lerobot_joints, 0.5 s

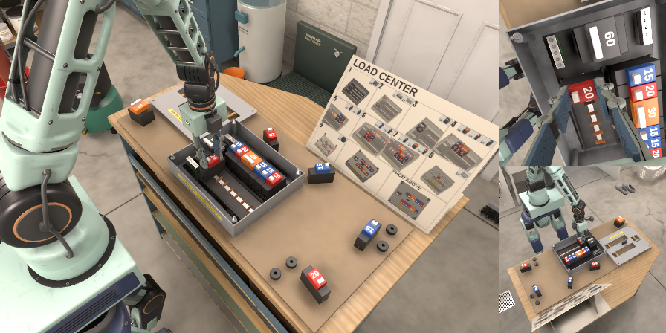R joints 3 30 22 125 -24 29 -52, 408 113 99, 1 0 -100, 100 0 1, 37. Torso joints 426. Base. Camera 80 -432 774, 43 50 -75, 75 -66 -1
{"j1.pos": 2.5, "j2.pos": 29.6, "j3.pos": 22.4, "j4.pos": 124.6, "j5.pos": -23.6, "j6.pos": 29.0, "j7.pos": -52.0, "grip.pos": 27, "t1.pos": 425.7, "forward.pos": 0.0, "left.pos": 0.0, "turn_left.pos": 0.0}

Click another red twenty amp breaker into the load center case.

{"j1.pos": 0.9, "j2.pos": 32.1, "j3.pos": 20.5, "j4.pos": 124.7, "j5.pos": -25.5, "j6.pos": 26.4, "j7.pos": -50.4, "grip.pos": 18, "t1.pos": 425.3, "forward.pos": 0.0, "left.pos": 0.0, "turn_left.pos": 0.0}
